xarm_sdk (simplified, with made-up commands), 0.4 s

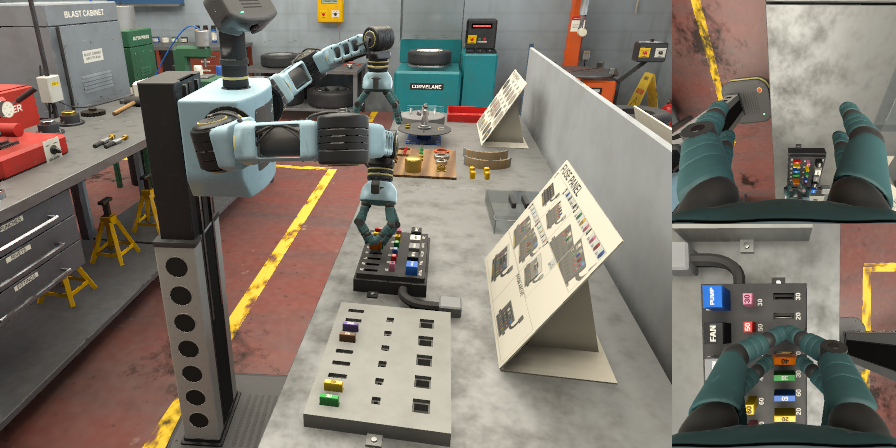R 388 -138 947, -5 -43 -90, -99 11 1, 0, tips 19 -3 130, 19 6 132, -19 20 130, -19 -19 130. L 381 310 1129, 0 0 -100, 99 -11 0, 112, tips 19 66 131, 19 -66 131, -19 -66 131, -19 66 131. Base. Camera 396 -1248 1473, -8 91 -40, 100 8 -1
right.set_servo_cartesian([388.3, -138.0, 946.9, 179.6, -25.4, -96.0])
right.set_gripper_position(0)
right.move_thumb(18.6, -3.1, 129.7)
right.move_index(18.6, 5.7, 131.6)
right.move_middle(-18.6, 19.8, 130.2)
right.move_ring(-18.6, -18.6, 130.2)
left.set_servo_cartesian([381.1, 309.6, 1128.6, -179.8, -0.1, 83.7])
left.set_gripper_position(850)
left.move_thumb(18.6, 66.1, 131.0)
left.move_index(18.6, -66.1, 131.0)
left.move_middle(-18.6, -66.1, 131.0)
left.move_ring(-18.6, 66.1, 131.0)
base.move(0.0, 0.0, 0.0)

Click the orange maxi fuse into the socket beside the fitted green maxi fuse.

right.set_servo_cartesian([388.2, -138.6, 943.8, 179.7, -25.2, -96.0])
right.move_thumb(18.6, 23.2, 110.8)
right.move_index(18.6, -34.7, 96.0)
right.move_middle(-18.6, -19.9, 104.7)
right.move_ring(-18.6, 21.1, 103.9)
left.set_servo_cartesian([381.1, 309.9, 1128.5, -179.7, -0.1, 83.7])
base.move(0.0, 0.1, 0.0)
